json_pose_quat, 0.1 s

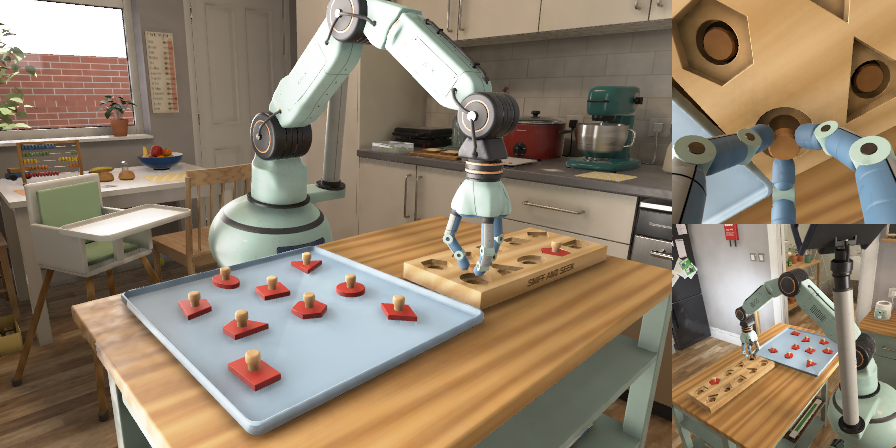R 556 31 941, 0 0 -100, 91 41 0, 20, tips 0 -18 146, 16 9 146, -15 9 146. Base. Camera 1022 -637 1224, -76 59 -26, 61 79 0
{"arm": {"position": [0.556, 0.031, 0.941], "rotation": [0.001, 0.543, 0.840, -0.002], "gripper": 0.020, "thumb": [0.000, -0.018, 0.146], "index": [0.016, 0.009, 0.146], "middle": [-0.015, 0.009, 0.146]}, "base": [0.000, 0.000, 0.000]}

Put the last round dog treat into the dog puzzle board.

{"arm": {"position": [0.558, 0.030, 0.934], "gripper": 0.005, "thumb": [0.000, -0.009, 0.143], "index": [0.005, 0.003, 0.141], "middle": [-0.005, 0.002, 0.140]}}
